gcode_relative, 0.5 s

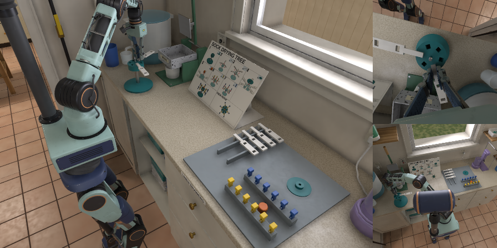R 442 455 174, 0 0 -100, -48 88 0, 13. Base. Camera -38 -853 793, 40 67 -63, 86 -52 0

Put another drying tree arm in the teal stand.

G91 G1 X0.0 Y0.0 Z-4.0 A0.0 B0.0 C0.0 S0.0
